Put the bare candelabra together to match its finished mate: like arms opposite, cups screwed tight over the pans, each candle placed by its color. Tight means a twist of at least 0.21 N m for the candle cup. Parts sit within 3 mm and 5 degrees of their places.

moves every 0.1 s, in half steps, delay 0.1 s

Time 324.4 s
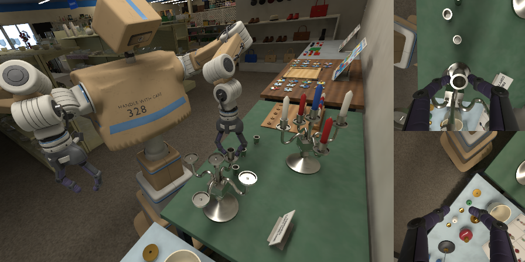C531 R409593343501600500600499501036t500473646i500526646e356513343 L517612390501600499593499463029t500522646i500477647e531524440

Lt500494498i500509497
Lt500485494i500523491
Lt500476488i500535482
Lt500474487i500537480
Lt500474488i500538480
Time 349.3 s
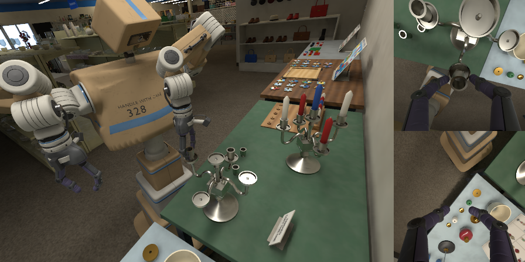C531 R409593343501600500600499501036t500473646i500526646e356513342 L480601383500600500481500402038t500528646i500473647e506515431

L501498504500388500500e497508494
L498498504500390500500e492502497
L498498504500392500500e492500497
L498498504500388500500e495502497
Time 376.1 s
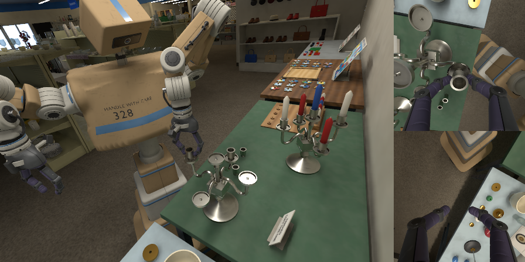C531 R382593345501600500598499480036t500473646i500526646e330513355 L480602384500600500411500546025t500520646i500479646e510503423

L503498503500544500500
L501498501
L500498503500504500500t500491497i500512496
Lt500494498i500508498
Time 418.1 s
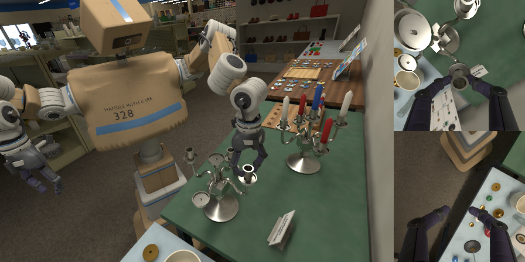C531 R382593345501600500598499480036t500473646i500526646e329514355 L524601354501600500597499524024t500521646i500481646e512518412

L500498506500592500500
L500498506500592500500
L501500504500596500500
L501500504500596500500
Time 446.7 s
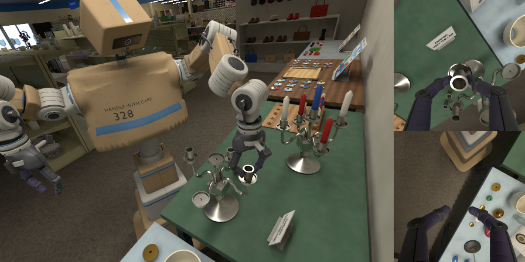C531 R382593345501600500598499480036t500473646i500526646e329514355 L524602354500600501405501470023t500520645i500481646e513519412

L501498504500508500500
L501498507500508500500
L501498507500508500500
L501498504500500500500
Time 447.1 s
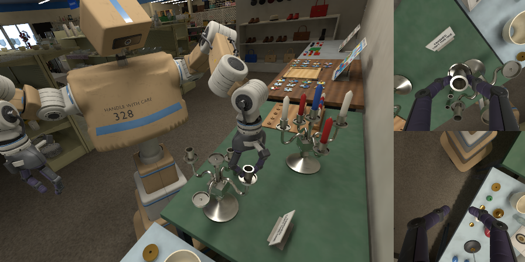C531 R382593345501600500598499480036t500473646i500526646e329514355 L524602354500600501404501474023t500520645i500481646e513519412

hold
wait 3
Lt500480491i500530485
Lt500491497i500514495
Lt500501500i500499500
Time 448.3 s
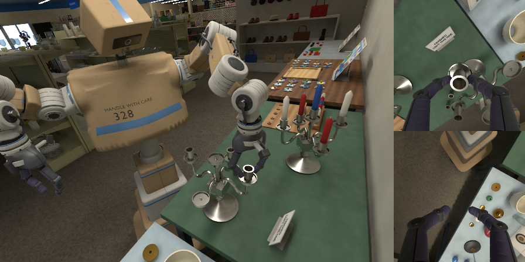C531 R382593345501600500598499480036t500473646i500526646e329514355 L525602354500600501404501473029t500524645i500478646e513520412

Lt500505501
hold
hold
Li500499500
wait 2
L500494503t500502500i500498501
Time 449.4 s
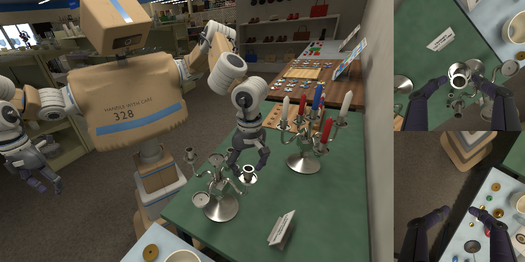C531 R382593345501600500598499480036t500473646i500526646e329514355 L524600354500600501404501474048t500533646i500468647e512519412

L503456516500492500500i500499500e496494501
L508468530500484500500e516490512
L513484545500474500500e537488526
L517494555500466500500
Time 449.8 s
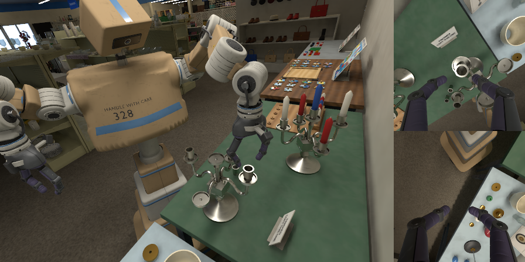C531 R381593345501600500598499480036t500473646i500526646e329514355 L525593357501600500406501466049t500533646i500467646e513516414

L518496562500464500500
L516498563501464501500
L516498563501464501500
L518500562500462500500
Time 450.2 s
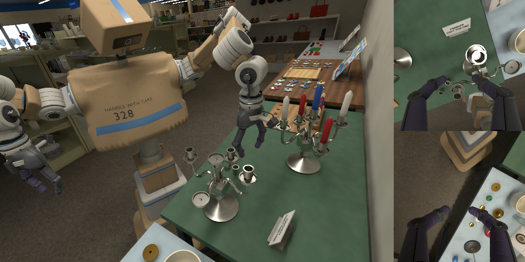C531 R382593345501600500598499480036t500473646i500526646e329514355 L529592369500600500418500443049t500533646i500467647e525513424

L518500562499462501500
L515504562500462503500
L511508560501464501500
L507514556501464501500
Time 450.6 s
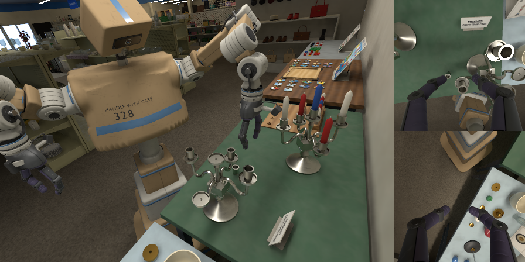C531 R382593345501600500598499480036t500473646i500526646e329514355 L533593381500600499437499423049t500533646i500467647e536513435

L504520555500462500500e528508537
L500522554500462500500e522502537
L500522554501464501500e521506535
L500522554501464501500
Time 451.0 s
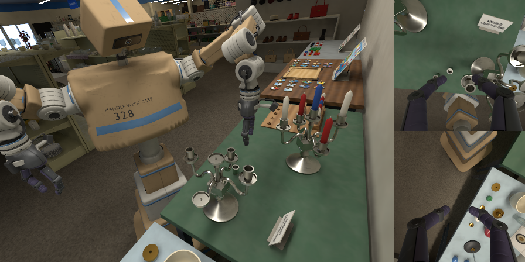C531 R382593345501600500598499480036t500473646i500526646e329514355 L533598392500600499460499408049t500533646i500467647e543514444

L500522554501464501500
L500522554501462501500
L498522555500462500500
L499522552500464500500
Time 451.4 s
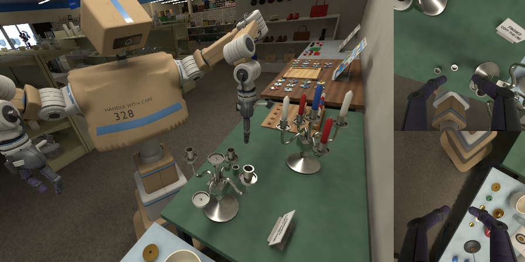C531 R382593345501600500598499480036t500473646i500526646e329514355 L534603403499600499485499401049t500533646i500467647e548517453

L497522551501464501500
L495528548503464500500
L489534545501462499500
L485540540500462500500
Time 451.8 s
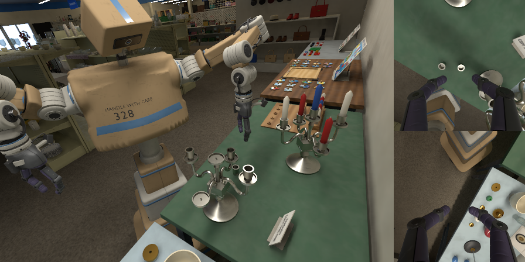C531 R382593345500600500598499480036t500473646i500526646e329514355 L533609413500600499512499401049t500533646i500467647e552522460

L482544537500462500500
L481548536501464501500
L481548536501464501500
L482548537500462500500
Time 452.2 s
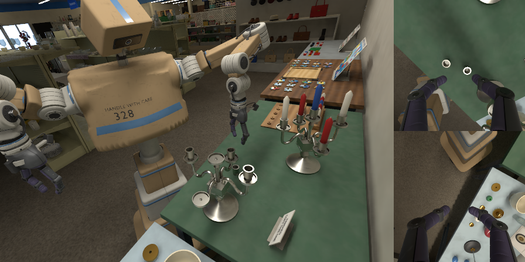C531 R382593345500600500598499480036t500473646i500526646e329514355 L530619421500600500538500407049t500533646i500467647e555528463

L482546537500462500500
L483546534499464501500
L483548534500464500500
L486550529500470500500
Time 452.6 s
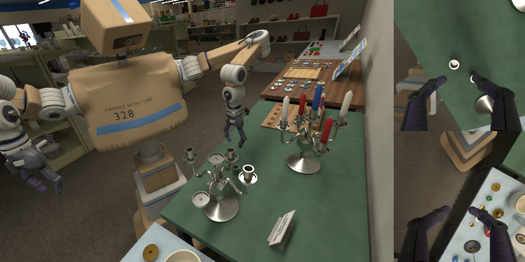C531 R382593345500600500598499480036t500473646i500526646e329514355 L526629428499600499561500421049t500533646i500467647e557535464

L487554522500478500500e509546495
L494562514500486500500e509556495
L497562505e507558493
L499554501e503548492
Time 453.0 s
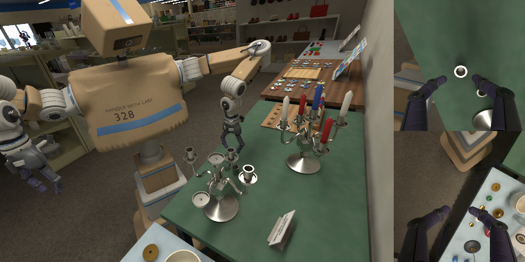C531 R382593345501600500598499480036t500473646i500526646e329514355 L524642432499600500572500431049t500533646i500467647e559544462

L499544501e502540496
L499532501e503532500
L499522501e501524501
L499512501
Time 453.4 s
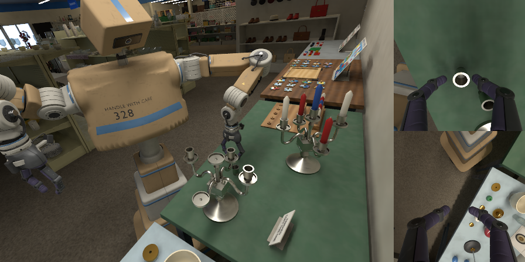C531 R382593345500600500598500480036t500473646i500526646e329514355 L524651432499600500572500431049t500533646i500467647e559553461

L500504500
L499502501
hold
hold
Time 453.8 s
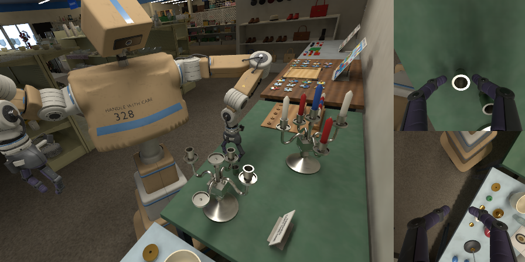C531 R382593345500600500598499480036t500473646i500526646e329514355 L524652431500600500572500431049t500533646i500467647e559555461

hold
hold
hold
L497496497
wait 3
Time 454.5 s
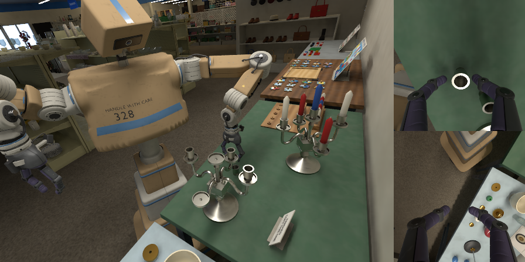C531 R382593345500600500598499480036t500473646i500526646e329514355 L524652431500600500572500430049t500533646i500467647e559555460

L501498501t500495500i500505500
L504498502
L504498502t500499500i500501500
Lt500493498i500510498
Lt500499500i500501500
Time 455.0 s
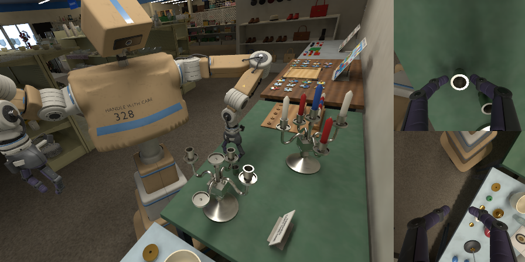C531 R382593345500600500598499480036t500473646i500526646e329514355 L525652431500600500572500430042t500529646i500471647e559555461

Lt500493499i500509498
Lt500497501i500503501
Lt500496501
Lt500497500i500502501
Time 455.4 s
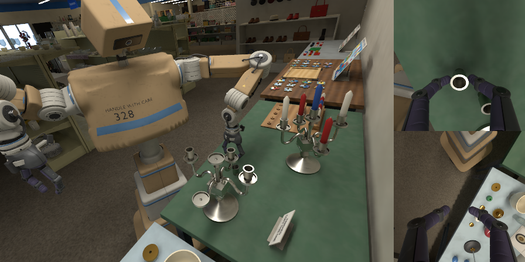C531 R382593345500600500598499480036t500473646i500526646e329514355 L525652431500600500572500430030t500524645i500477645e559555461

Lt500495500i500504500
Lt500495500i500505500
Lt500497499i500504499
Lt500491496i500514495
Lt500485493i500523490
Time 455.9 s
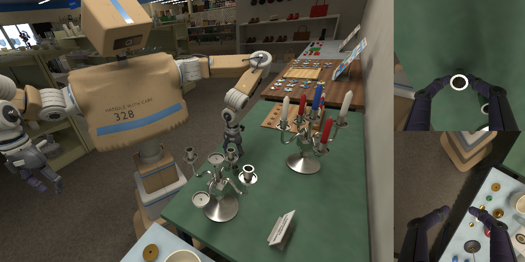C531 R382593345500600500598499480036t500473646i500526646e329514355 L525652431500600500572500430026t500521646i500479647e559555461

Lt500483493i500525489
L499496501i500526489
L499490501
L500482503
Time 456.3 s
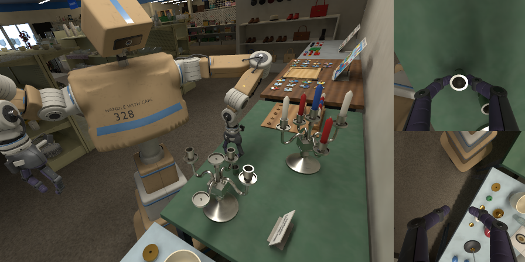C531 R382593345500600500598499480036t500473646i500526646e329514355 L525652431500600500572500430023t500520645i500480646e559555461

L500472503i500525490
L500460500
L499448499500498500500
L499440496500494500500
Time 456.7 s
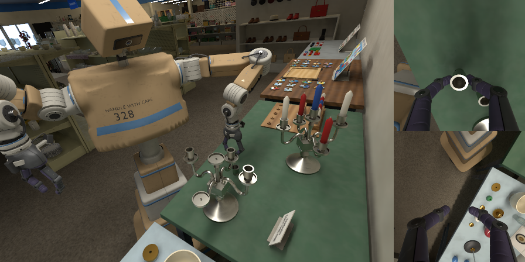C531 R382593345500600500598500480036t500473646i500526646e329514355 L525646431500600500572500431023t500520645i500480646e559552462

L499440493500484500500
L499440487500474500500
L502442482500466500500e493452493
L504442480500464500500e492446491
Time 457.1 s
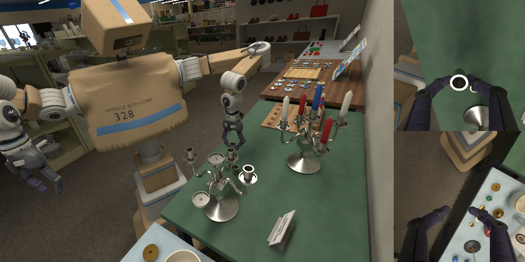C531 R382593345500600500598500480036t500473646i500526646e329514355 L525634429500600499581500441023t500520645i500480646e559546464

L505442479500462500500e492454494
L504440480501462501500e489454494
L503438479501462501500e486450496
L503438479500462500500e486454496
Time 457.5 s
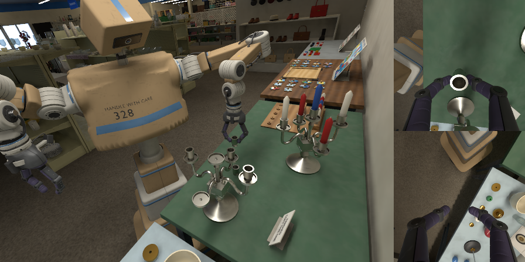C531 R382593345500600500598500480036t500473646i500526646e329513355 L526622424500600499594500465023t500520645i500480646e558535463

L504440480500462500500e485454498
L505440479500462500500e482452498
L504442478501462501500e481458493
L499444474501462501500e481464488
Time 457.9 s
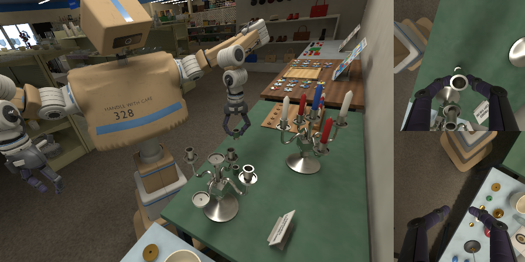C531 R382593345500600500598500480036t500473646i500526646e329513355 L528610420500600499600500492023t500520645i500480646e554525464

L493450468500462500500e476458479
L491456463500462500500e472458472
L488458460500462500500
L487456458500462500500
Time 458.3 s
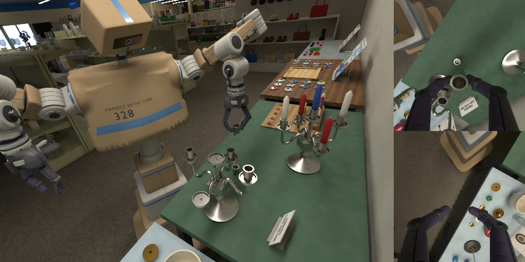C531 R382593345500600499598500480036t500473646i500526646e329514355 L526600413500600499598500520023t500520645i500480646e550517461

L487456458500462500500
L487458458500462500500e469468469
L488458460500462500500e463462471
L489458461500464500500e465468473
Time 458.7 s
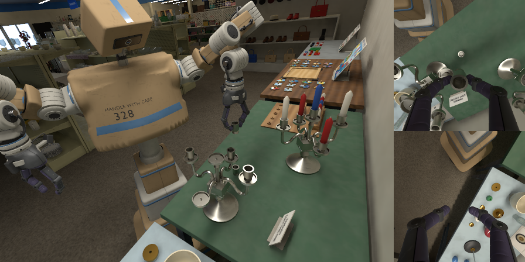C531 R382593345500600499598500480036t500473646i500526646e329514355 L524592404500600500589500546023t500520645i500480646e544511454

L489464467499468501500e474480475
L492472473497476500500
L495480483499484499500
L498486491500490500500
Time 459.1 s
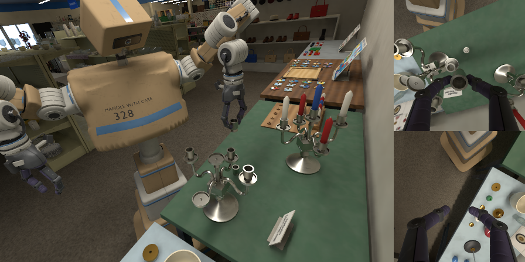C531 R382593345500600500598499480036t500473646i500526646e329514355 L522585397500600499578500563023t500520645i500480646e538505449

L497492497
hold
hold
hold
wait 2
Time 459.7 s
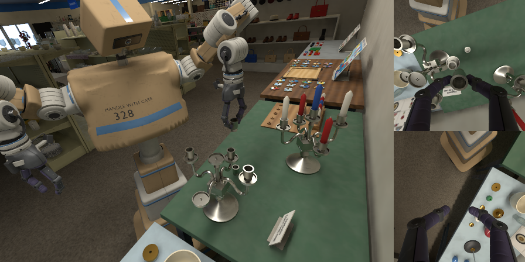C531 R382593345500600500598499480036t500473646i500526646e329514355 L521584396500600499576501565023t500520645i500480646e537505448

hold
L501498504
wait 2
L499498501500498500500
B500500499
B500501490
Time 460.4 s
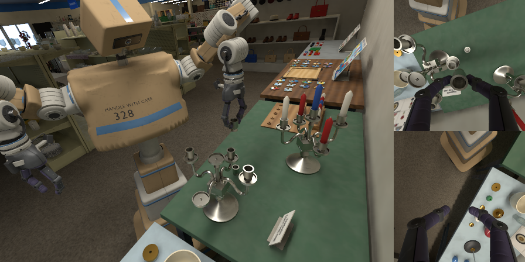C531 R382593345500600500598499480036t500473646i500526646e329514355 L522584396500600499575501566023t500520645i500480646e537505448

B500502473
B501504455
L498496504 B501505443
B501505437
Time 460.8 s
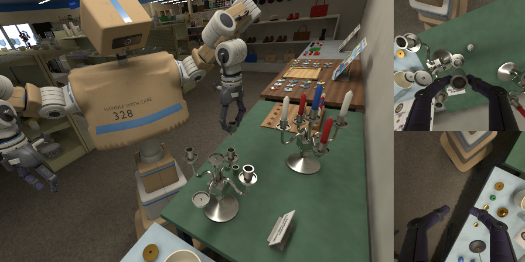C531 R376593348500600500596499473036t500473646i500526646e324514362 L519584389500600499579501561023t500520645i500480646e538505440

B501505440
B501504449
B501503464
B500502483
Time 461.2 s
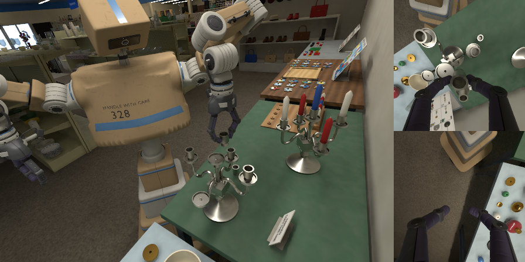C531 R362593358500600499590499457036t500473646i500526646e313514380 L510584374500600500589500546023t500520645i500480646e537505421

hold
hold
hold
hold
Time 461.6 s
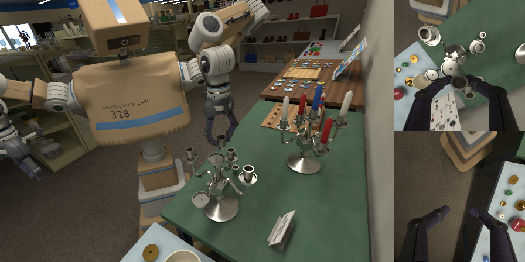C531 R360593360500600499589499454036t500473646i500526646e312514384 L508584372500600500590500544023t500520645i500480646e537505418

L493498495500496500500
L487500485500492500500
L473500470500486500500
L461502454500478500500
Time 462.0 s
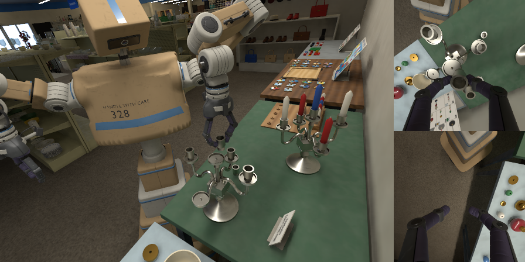C531 R360593360500600499589499454036t500473646i500526646e312514383 L507584370500600500589500546023t500520645i500480646e536505416

L452504441500472500500
L447506435499468501500
L444508432497466500500
L449512441497468500500
